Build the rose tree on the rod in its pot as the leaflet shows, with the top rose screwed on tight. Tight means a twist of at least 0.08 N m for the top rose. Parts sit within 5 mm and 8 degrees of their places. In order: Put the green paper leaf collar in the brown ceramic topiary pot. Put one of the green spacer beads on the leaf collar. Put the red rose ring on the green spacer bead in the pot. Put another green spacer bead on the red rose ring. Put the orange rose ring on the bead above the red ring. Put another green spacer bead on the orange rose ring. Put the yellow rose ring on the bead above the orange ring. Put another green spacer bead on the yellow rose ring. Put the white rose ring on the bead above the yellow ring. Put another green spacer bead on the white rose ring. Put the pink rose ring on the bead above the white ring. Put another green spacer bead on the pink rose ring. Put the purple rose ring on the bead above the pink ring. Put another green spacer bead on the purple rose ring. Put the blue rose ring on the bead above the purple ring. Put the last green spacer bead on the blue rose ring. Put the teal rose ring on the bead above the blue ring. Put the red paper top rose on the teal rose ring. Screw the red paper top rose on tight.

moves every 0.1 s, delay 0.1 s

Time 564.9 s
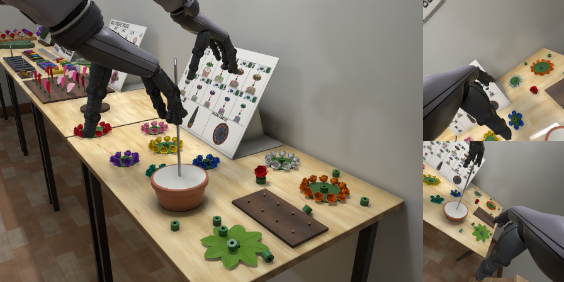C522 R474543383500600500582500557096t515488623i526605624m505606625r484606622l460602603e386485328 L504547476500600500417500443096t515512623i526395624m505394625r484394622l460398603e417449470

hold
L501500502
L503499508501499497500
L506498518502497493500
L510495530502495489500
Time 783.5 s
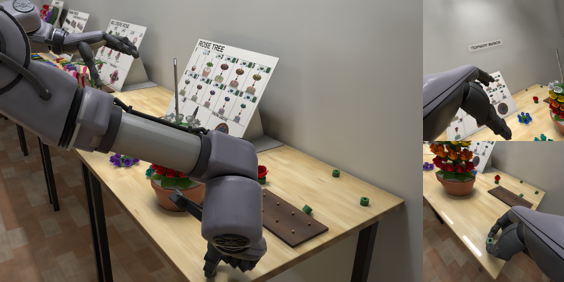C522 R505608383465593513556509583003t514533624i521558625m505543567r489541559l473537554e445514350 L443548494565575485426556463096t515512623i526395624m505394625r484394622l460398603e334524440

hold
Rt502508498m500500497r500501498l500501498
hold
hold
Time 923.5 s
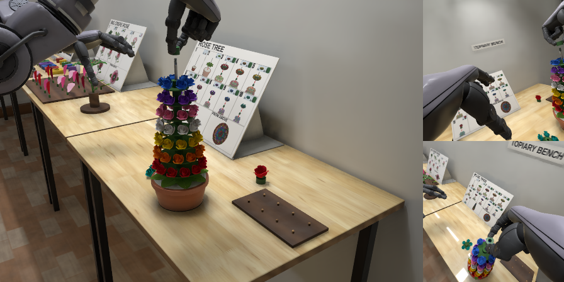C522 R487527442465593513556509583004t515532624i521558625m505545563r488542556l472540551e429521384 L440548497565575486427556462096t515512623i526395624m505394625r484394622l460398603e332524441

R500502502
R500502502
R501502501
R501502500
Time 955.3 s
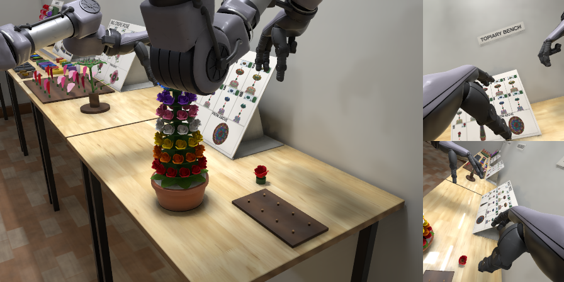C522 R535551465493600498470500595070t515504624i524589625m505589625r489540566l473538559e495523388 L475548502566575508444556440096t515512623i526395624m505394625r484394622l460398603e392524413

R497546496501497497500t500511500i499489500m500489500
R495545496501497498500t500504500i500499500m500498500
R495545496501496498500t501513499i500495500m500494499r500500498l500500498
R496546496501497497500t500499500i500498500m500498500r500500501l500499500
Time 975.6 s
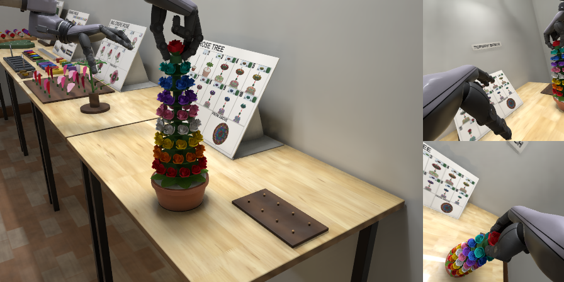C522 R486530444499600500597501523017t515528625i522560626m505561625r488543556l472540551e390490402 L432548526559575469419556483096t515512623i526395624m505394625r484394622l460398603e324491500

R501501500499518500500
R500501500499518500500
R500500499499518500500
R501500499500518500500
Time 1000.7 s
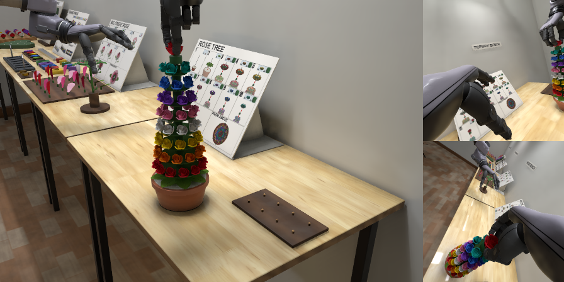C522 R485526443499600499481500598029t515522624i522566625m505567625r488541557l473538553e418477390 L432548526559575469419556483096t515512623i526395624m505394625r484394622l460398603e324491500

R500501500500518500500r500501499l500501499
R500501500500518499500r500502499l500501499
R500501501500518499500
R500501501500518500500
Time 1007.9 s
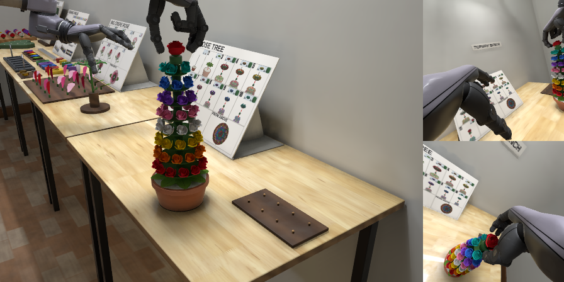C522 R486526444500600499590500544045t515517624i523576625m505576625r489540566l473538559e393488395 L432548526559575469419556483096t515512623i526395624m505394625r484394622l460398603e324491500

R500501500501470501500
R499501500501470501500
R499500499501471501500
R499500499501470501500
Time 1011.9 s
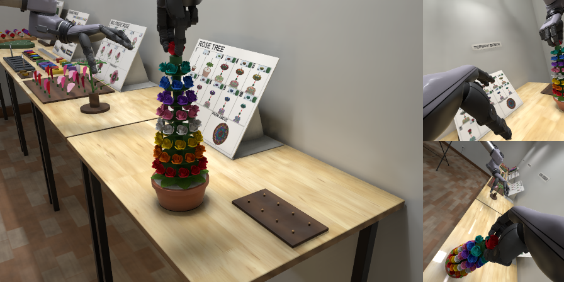C522 R485527443499600499468500595029t515521624i522564625m505566626r488542559l473539554e422476395 L432548526559575469419556483096t515512623i526395624m505394625r484394622l460398603e324491500

R501499500500526499500m500496498r500501498l500501498
R500500500500526499500
R500500500501525499500t501506499
R501499500501525500500
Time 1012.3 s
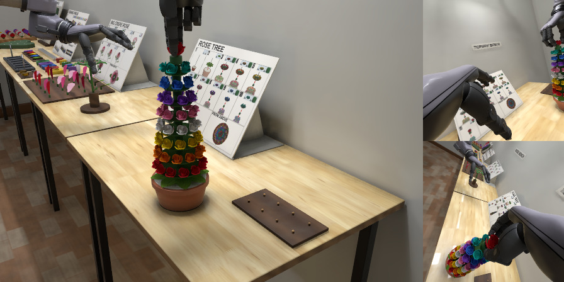C522 R485527443499600500507500600029t515521624i522564625m505567625r488542558l472540552e414478387 L432548526559575469419556483096t515512623i526395624m505394625r484394622l460398603e324491500

R501499500500524500500
R501499501500525499500t501505499m500496499
R500499501500525499500t501504499i500497499
R501498500500525500500r500499501l500499501
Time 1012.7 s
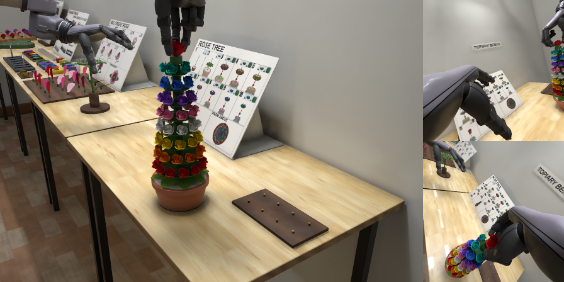C522 R485527444499600500539500592029t515521624i522564625m505567625r488542558l472540552e406482385 L432548526559575469419556483096t515512623i526395624m505394625r484394622l460398603e324491500

R501499500500524500500
R501499500499525499500t500506499i500496499
R501499501499525499500t500507499
R501499501500525500500t500506499r500501499
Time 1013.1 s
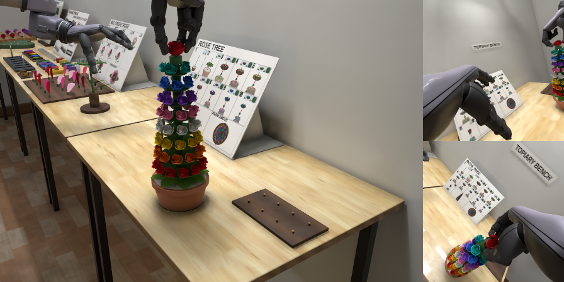C522 R486527444499600500574501567029t515521624i522564625m505566625r488541559l473539553e399486389 L432548526559575469419556483096t515512623i526395624m505394625r484394622l460398603e324491500

R501499500500525500500l500501499
R500499499499525499500t501506499m500495498
R500499500499525499500
R501499500499525500500
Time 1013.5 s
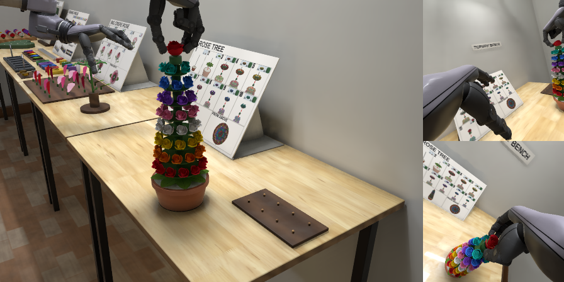C522 R486527444499600500594501534029t515521624i522564625m505566625r488542558l472540552e392489398 L432548526559575469419556483096t515512623i526395624m505394625r484394622l460398603e324491500

R501499500499525500500
R501500500499524500500
R501500500499525500500
R501500500499525500500
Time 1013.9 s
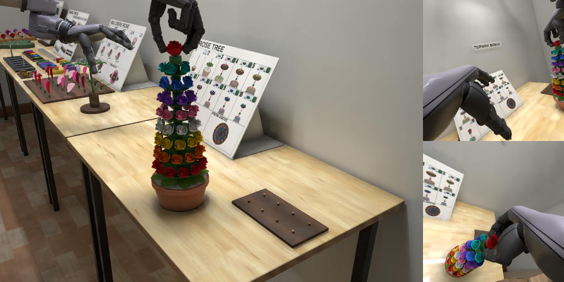C522 R486527444499600500600501502029t515521624i522564625m505566625r488542558l472540552e390490408 L432548526559575469419556483096t515512623i526395624m505394625r484394622l460398603e324491500

R500499500499525500500
R500499499499525500500
R501500499500525500500
R501500499500525500500
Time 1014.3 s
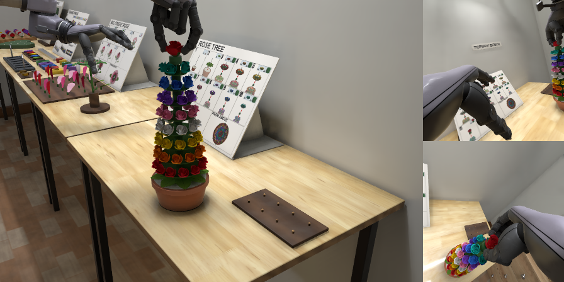C522 R487527443499600501592501460029t516521624i522564625m505566625r488542558l472540552e391490417 L432548526559575469419556483096t515512623i526395624m505394625r484394622l460398603e324491500

R500499499499525500500t500505499m500496498
R500499499499525500500t500504500i500497500m500497499
R500499499499524500500r500499501l500499501
R500499499499524500500i500497499
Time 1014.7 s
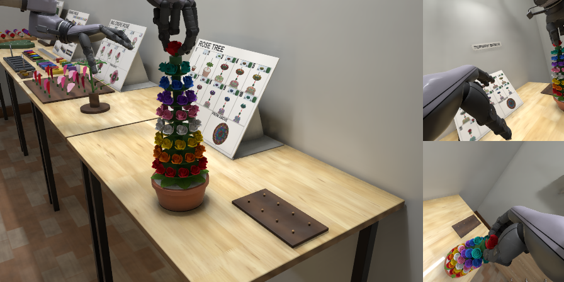C522 R487527443500600500573500432030t515520624i522564626m505566625r488542558l472539552e395487425 L432548526559575469419556483096t515512623i526395624m505394625r484394622l460398603e324491500

R499500499499525500500
R499500499500525500500
R500500500500525500500
R500500500499524501500
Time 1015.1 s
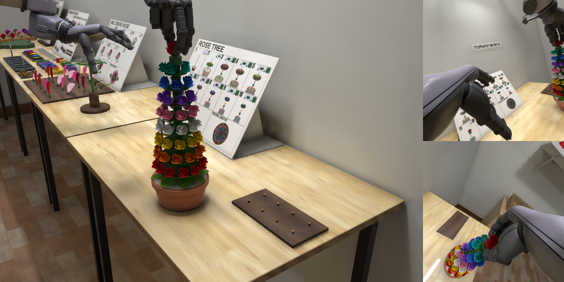C522 R487527443500600500542500409030t515521625i522564625m505566625r488541559l473539553e402484431 L432548526559575469419556483096t515512623i526395624m505394625r484394622l460398603e324491500

R500500499500525501500
R500499500500523500500
R500499500499514500500
hold
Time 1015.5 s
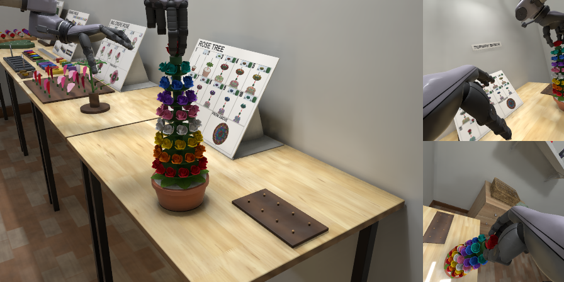C522 R487527443500600499512499401030t515521625i522564625m505566625r488541559l473539553e409480435 L432548526559575469419556483096t515512623i526395624m505394625r484394622l460398603e324491500

hold
R500499500500500500500
Rt500504499i500498499m500497499r500500501
Rt500501500i500499500m500499500r500500501
Rt500499500i500501500m500501500r500500499
Rr500500499
Rt500499500i500501500m500501500
Rt500499500i500501500m500501500
Rt500497500i500503500m500503500
Rt500494500i501508500m500508500r500499502l500499502
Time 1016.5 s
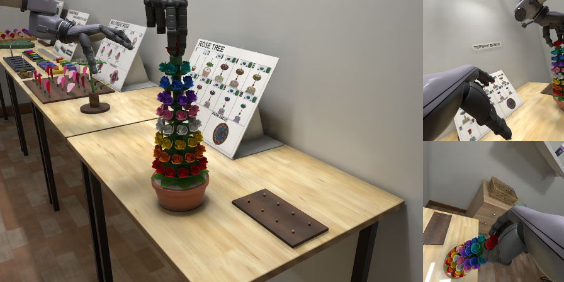C522 R487526442500600499512499401035t515518625i522567625m505569626r488541558l473539553e409480435 L432548526559575469419556483096t515512623i526395624m505394625r484394622l460398603e324491500

Rt500496500i501509500r500499505l500499504
Rt500499500r500499506l500499505
Rt500502500
Ri500501500r500500503l500500502
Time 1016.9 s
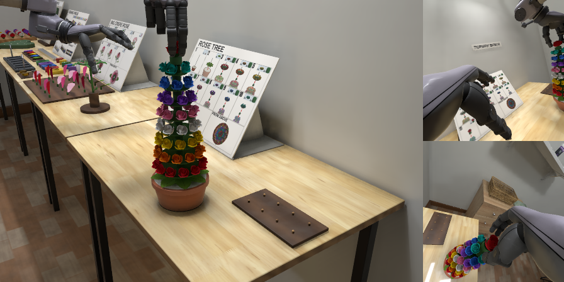C522 R487526442500600499512499401045t515516625i523576625m505576626r489540565l473538559e409480435 L432548526559575469419556483096t515512623i526395624m505394625r484394622l460398603e324491500

Rt500502500l500500501
hold
R500500500500498500500
R500501501501487500500
R500501501501475500500
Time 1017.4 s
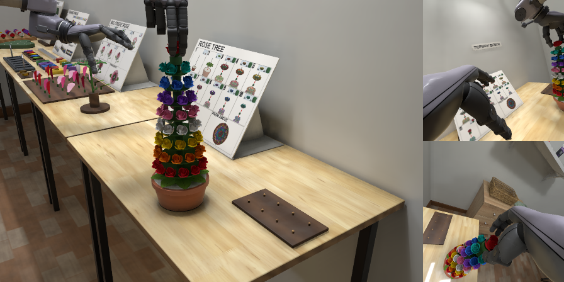C522 R487527443500600500525500403044t515517625i523576625m505576626r489540566l473538559e407481434 L432548526559575469419556483096t515512623i526395624m505394625r484394622l460398603e324491500

R500500501500470500500
R500499501500468500500
R500499501500468500500
R500500501500469500500
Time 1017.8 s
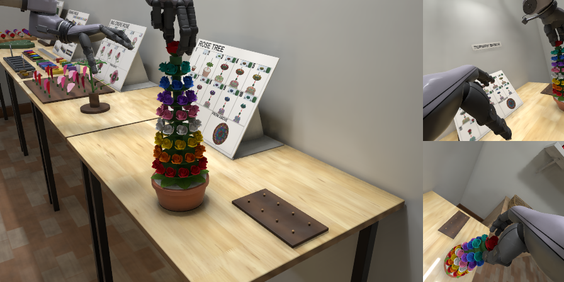C522 R487526443499600499563500422044t515517625i523576625m505576626r489540566l473538559e398486428 L432548526559575469419556483096t515512623i526395624m505394625r484394622l460398603e324491500

R500500501501469500500
R500500501501470500500
R500500501500469500500
R499500500501468500500
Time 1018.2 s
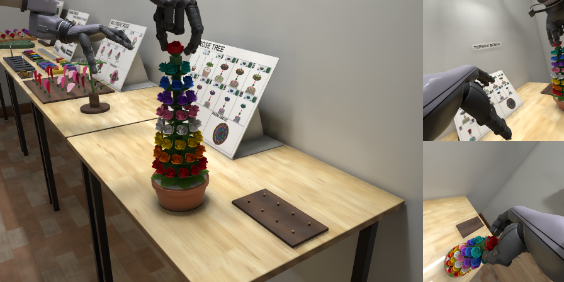C522 R487526444499600499594501465044t515517625i523576625m505576626r489540566l473538559e391489419 L432548526559575469419556483096t515512623i526395624m505394625r484394622l460398603e324491500

R499500500501469500500
R499500500501469500500
R499500500501469500500
R499500500501469500500
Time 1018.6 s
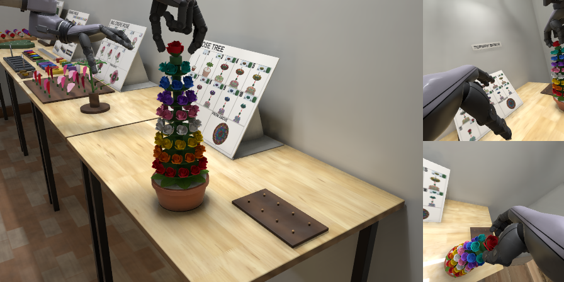C522 R486526444499600499599501513044t515517625i523576625m505576626r489540566l473538559e390490407 L432548526559575469419556483096t515512623i526395624m505394625r484394622l460398603e324491500

R499500500501469500500
R499500499501469500500
R499501499501469501500
R499500500501469501500
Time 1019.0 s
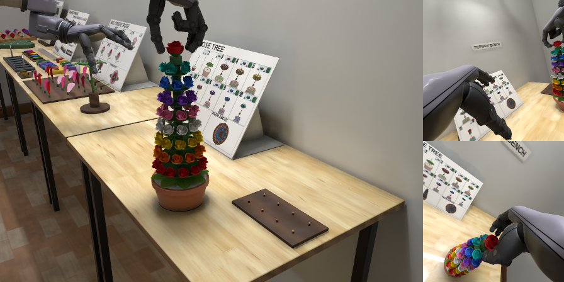C522 R486526444500600499585500552044t515517625i523576625m505576626r489540566l473538559e394488394 L432548526559575469419556483096t515512623i526395624m505394625r484394622l460398603e324491500

R499500500501469501500
R499500499500469501500
R500500499500469501500
R501500500501469501500
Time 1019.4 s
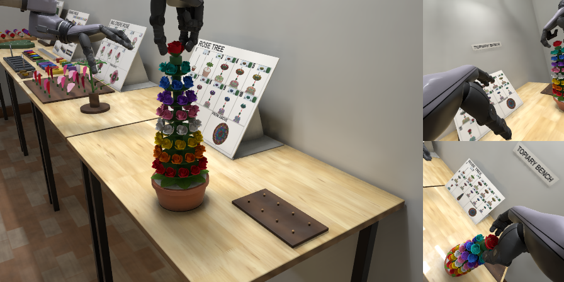C522 R485526444500600499546501589044t515517625i523576625m505576626r489540566l473538559e403483386 L432548526559575469419556483096t515512623i526395624m505394625r484394622l460398603e324491500

R500501499501468501500
R500500499501469501500
R500500499500469501500
R500500499500469501500
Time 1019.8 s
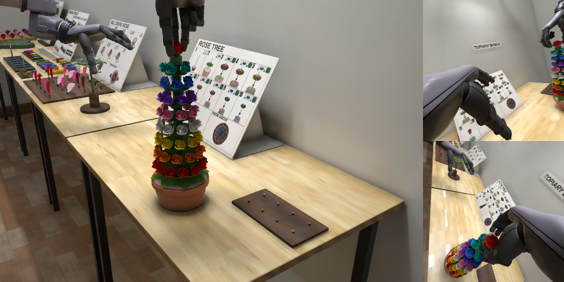C522 R485527444501600499506501600044t515517625i523576625m505576626r489540566l473538559e413479386 L432548526559575469419556483096t515512623i526395624m505394625r484394622l460398603e324491500

R500500499500469502500
R500499498500469501500
R500499499500469501500
R499500499500468501500
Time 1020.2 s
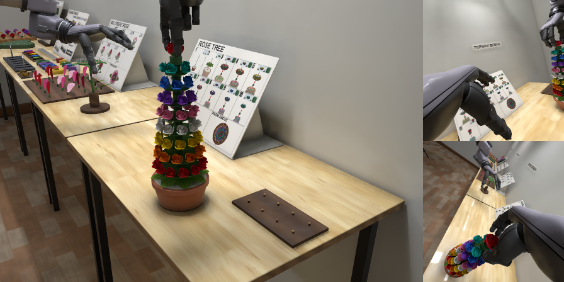C522 R485527443500600500460500591044t515517625i523576625m505576626r489540566l473538559e423475395 L432548526559575469419556483096t515512623i526395624m505394625r484394622l460398603e324491499

R500500500500469501500
R500499499499471500500
R499499500499482500500
hold
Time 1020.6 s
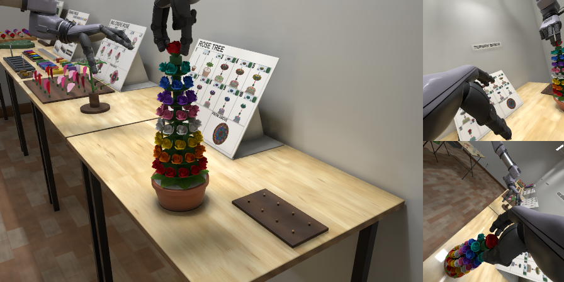C522 R485527443500600500427499568044t515517625i523576625m505576626r489540566l473538559e429472406 L432548526559575469419556483096t515512623i526395624m505394625r484394622l460398603e324491500

hold
hold
Rt500502500i500498500m500497500
Rt500505500i500495500m500494500
Rt500505500
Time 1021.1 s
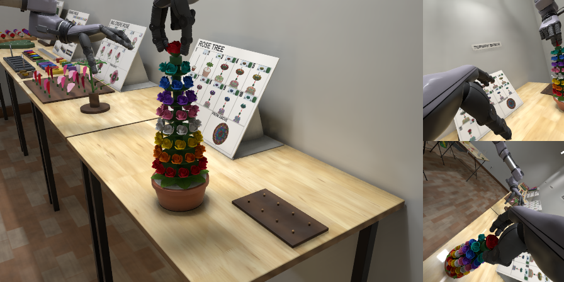C522 R485527443500600500427500569042t515518625i523575625m505575626r489540566l473538559e429472407 L432548526559575469419556483096t515512623i526395624m505394625r484394622l460398603e324491500

Rt500505500i500495500m500494500
Rt500500499i500495500m500494500
Rt500499500i500495500m500494500
Ri500495500m500499499
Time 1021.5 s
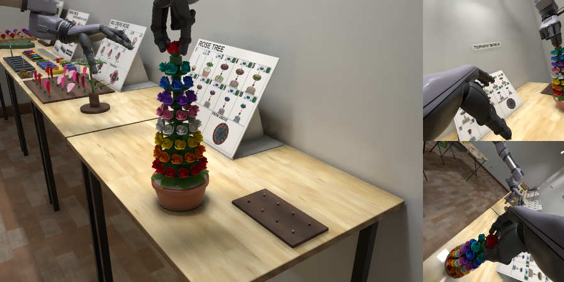C522 R485527443500600500427500569032t515520624i522568625m505567626r489540566l473538559e429472407 L432548526559575469419556483096t515512623i526395624m505394625r484394622l460398603e324491500

Ri500495500
Ri499494500
Rt500505499i500498499m500496499
Rt500508499i500497499m500494499r500500497l500500498
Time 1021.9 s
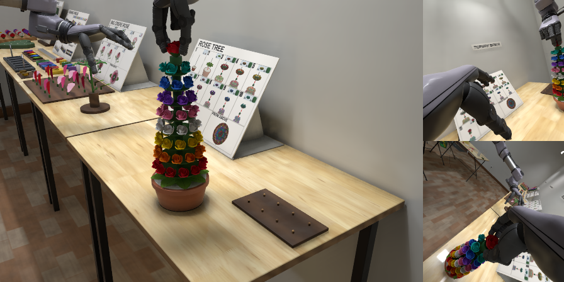C522 R485527443500600500427500569030t515521624i522565626m505567625r489540566l473538559e429472407 L432548526559575469419556483096t515512623i526395624m505394625r484394622l460398603e324491500

Rm500495499
Rt500508499i500496499m500495499r500500497l500500497
Rr500500497
R501500500500502500500t501507499l500500498
R501500500500510500500r500500497l500500498
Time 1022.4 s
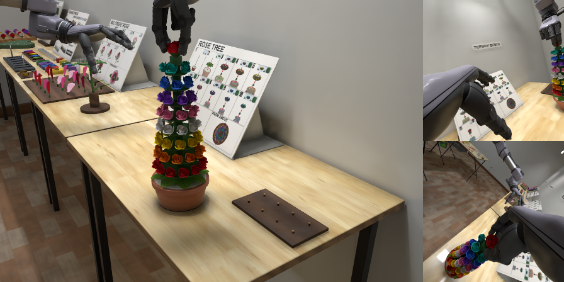C522 R485527443500600500428500569029t515522625i522565626m505566626r489540561l473538556e429472407 L432548526559575469419556483096t515512623i526395624m505394625r484394622l460398603e324491500

R500500500500520500500
R500500500500524500500r500501498l500501498
R500500500500525500500t500508499i500496499m500494498
R501500500500525500500r500501499
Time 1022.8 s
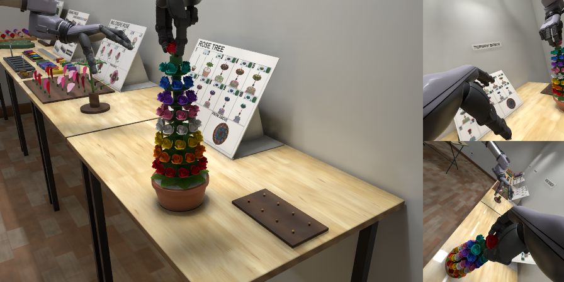C522 R485527443499600499459500591029t515522625i522565626m505566626r488541559l473538553e424475397 L432548526559575469419556483096t515512623i526395624m505394625r484394622l460398603e324491500

R500500500500526500500r500501499l500501499
R501499500500526500500
R501500501500525499500
R501500501500525499500
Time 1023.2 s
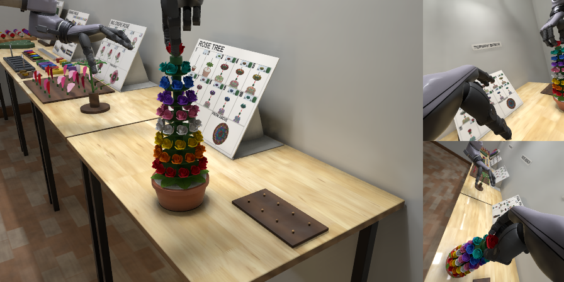C522 R485527444499600499492501600029t515522625i522565626m505566626r488542558l472539552e417478389 L432548526559575469419556483096t515512623i526395624m505394625r484394622l460398603e324491500

R500500500501525500500
R501500500501525500500
R501500500500525499500
R500500500499525499500t501506499m500495498
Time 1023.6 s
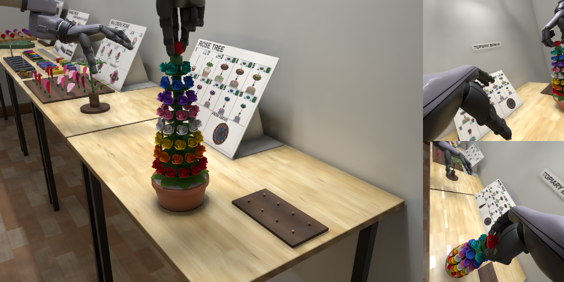C522 R485527444499600500535501594029t515522625i522565625m505566626r488542558l472539552e408481385 L432548526559575469419556483096t515512623i526395624m505394625r484394622l460398603e324491500

R500500500500524500500
R501500500500524500500t501507499
R500499500499525499500
R500499501499525499500t501506499i500497500r500500501l500500501
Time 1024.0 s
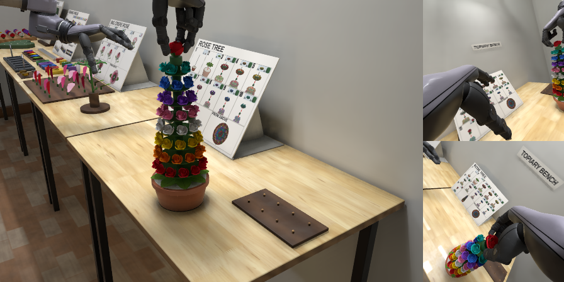C522 R485527444499600500563501577029t515522625i522565625m505566625r488542558l472539552e400485387 L432548526559575469419556483096t515512623i526395624m505394625r484394622l460398603e324491500

R501500501500525500500i500497499
R501500500500525500500t501507499
R501500499499525500500m500494498
R501499500499525499500m500495498
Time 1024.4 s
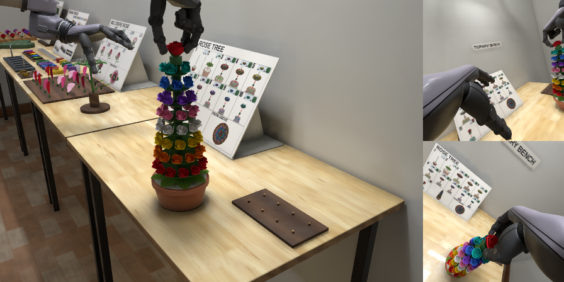C522 R486527444499600500590501543029t516522625i522565625m505566625r488542559l472539553e394488395 L432548526559575469419556483096t515512623i526395624m505394625r484394622l460398603e324491500

R501499500499525499500t500507498i500496499m500494498
R501499500499525500500t500508498r500500499l500500499
R501499500499525500500t500507499
R501499499499525500500t500508499
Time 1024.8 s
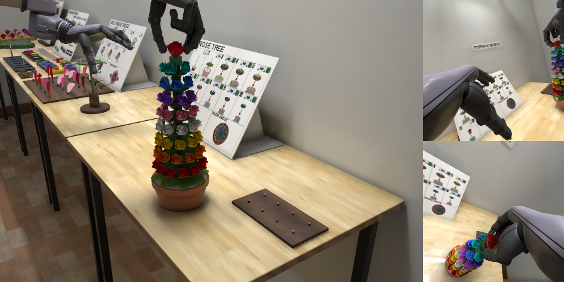C522 R486527444499600500600501506029t515521624i522565625m505566625r488542558l472539552e390490406 L432548526559575469419556483096t515512623i526395624m505394625r484394622l460398603e324491500

R501499499500525500500
R501500499500524499500
R501500500499524499500t500507499i500497499
R501500500499525500500m500495498
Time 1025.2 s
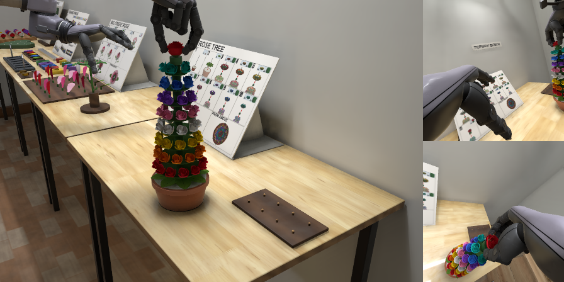C522 R487527444500600500595500469029t515521625i522565625m505566625r488542558l472539552e390490415 L432548526559575469419556483096t515512623i526395624m505394625r484394622l460398603e324491500

R500500499499525500500
R500500499499525500500t500506499i500498500
R500500499499525500500r500500501l500500501
R500499500500524500500
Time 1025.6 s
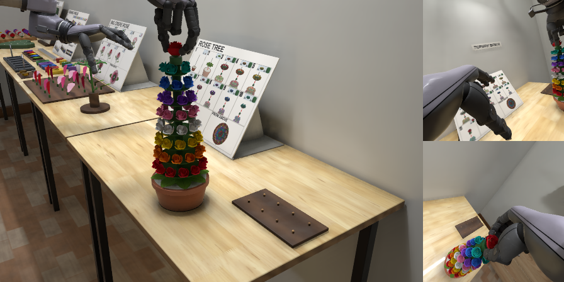C522 R487527443500600500579500439029t515521625i522565626m505566625r488542558l472539553e394488423 L432548526559575469419556483096t515512623i526395624m505394625r484394622l460398603e324491500

R500499499500524501500
R500500499499525501500
R499500500499526500500
R499499499500525500500
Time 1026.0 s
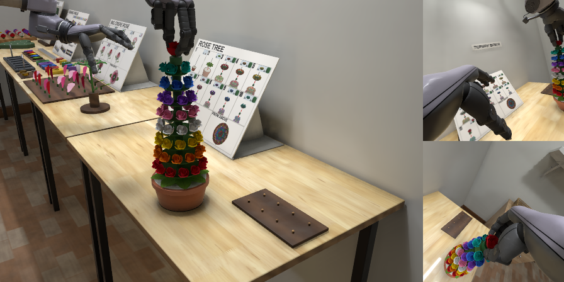C522 R487527443500600500550500413029t515521625i522565626m505566625r488542559l472539553e400485430 L432548526559575469419556483096t515512623i526395624m505394625r484394622l460398603e324491500

R500499499500524500500
R500500500499524500500
R500499500499523500500
R500499499500514501500
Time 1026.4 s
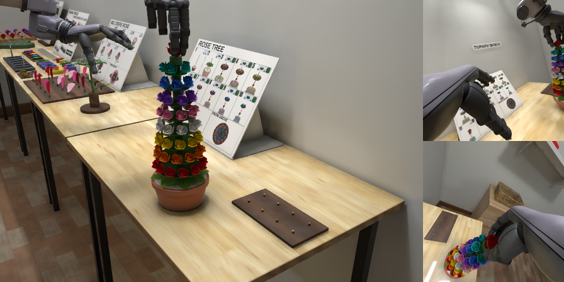C522 R487527443500600499513499401029t515521625i522565626m505566625r488542559l472539553e408480434 L432548526559575469419556483096t515512623i526395624m505394625r484394622l460398603e324491500

hold
R500499500500501500500
hold
hold
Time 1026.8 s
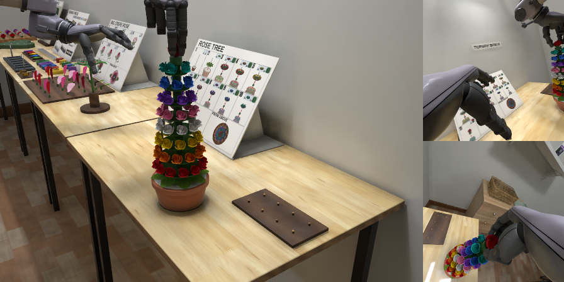C522 R487527443500600500511500401029t515521625i522565626m505566625r488542559l472539553e409480435 L432548526559575469419556483096t515512623i526395624m505394625r484394622l460398603e324491500

hold
hold
hold
R500499501
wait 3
Rt501503499i500499499m500498499
Rt500501500i500499500m500499500
Rt500499500i500501500m500501500
R499499500
Rt500499500i500501500m500501500
Rt500498500i500501500
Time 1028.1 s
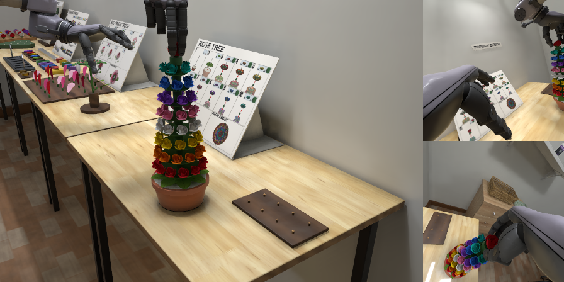C522 R487526443500600500511500401032t515520625i522567626m505568626r488542559l472539553e409480435 L432548526559575469419556483096t515512623i526395624m505394625r484394622l460398603e324491500

Rt500495500i500505500m500505500
Rt500494500i501511500m500508500r500499504l500499503
Rt500497500i501509500r500499505l500499504
Rt500500499i500505500r500499505l500499504
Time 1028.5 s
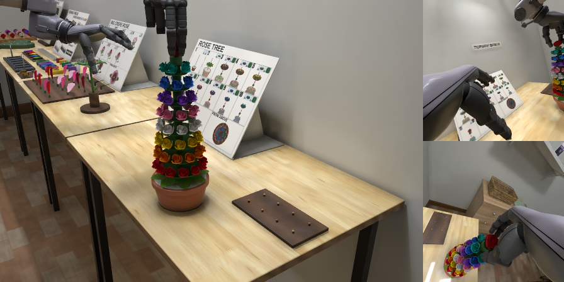C522 R486526443499600500511500401046t515515625i523576626m505575626r489541562l473538556e409480435 L432548526559575469419556483096t515512623i526395624m505394625r484394622l460398603e324491500

Rt500502500r500499504l500499503
Rm500500499
hold
Rl500500501
R501500500500493500500
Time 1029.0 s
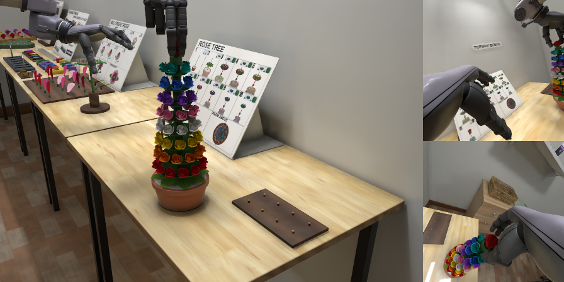C522 R486527443499600500511500401045t515517625i523577626m505576625r489540566l473537559e409480435 L432548526559575469419556483096t515512623i526395624m505394625r484394622l460398603e324491500

R501500501500480500500
R500500501500471500500
R499500501500469500500
R500500501501469500500
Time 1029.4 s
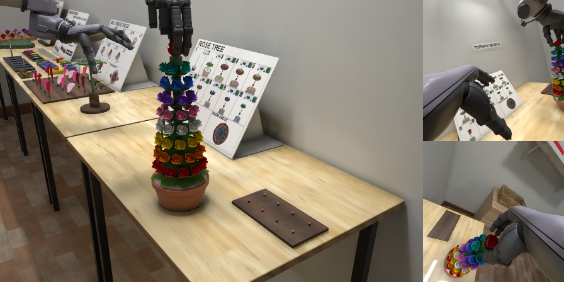C522 R487526443499600499548500412045t515517625i523577626m505576625r489540566l473538559e401484431 L432548526559575469419556483096t515512623i526395624m505394625r484394622l460398603e324491500

R500500501501469500500
R499500500500469500500
R499501500500469500500
R499501501501469500500
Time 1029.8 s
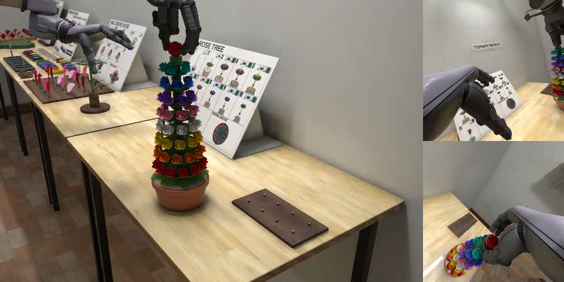C522 R486527443499600499583501444045t515517625i523577626m505576625r489540566l473538559e393488423 L432548526559575469419556483096t515512623i526395624m505394625r484394622l460398603e324491500

R499500501501469500500
R499500501501469500500
R500500500501469500500
R500500500501469500500
